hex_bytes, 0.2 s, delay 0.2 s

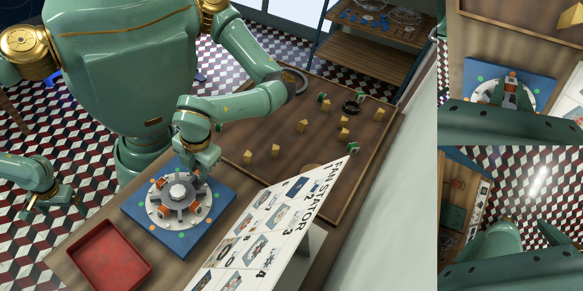R -468 827 445, 0 100 0, -100 0 2, 110. L -45 621 446, 0 100 1, 81 0 -58, 23. Base. Camera 1491, 1 75 66, 100 -1 0

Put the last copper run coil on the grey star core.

8008008008008008000007E67F880C800800800E20800800800
